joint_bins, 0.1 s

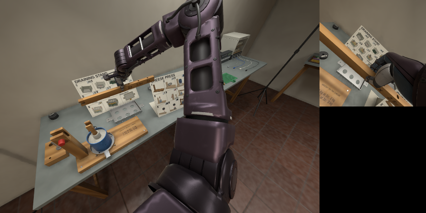R joints -29 134 11 107 -103 36 -105, 531 -334 344, 7 -2 -100, 95 -31 7, 11, tips 14 26 104, 19 50 105, 4 50 104, -9 36 47, -18 35 43. Torso joints 795. Base. Head -55 45. Camera 98 -69 669, 41 -58 -71, -82 -58 0

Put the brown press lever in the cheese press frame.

128 128 128 128 128 128 129 0 128 128 128 128 128 128 128 128 128 128 128 128 128 128 128 128 131 146 124 128 128
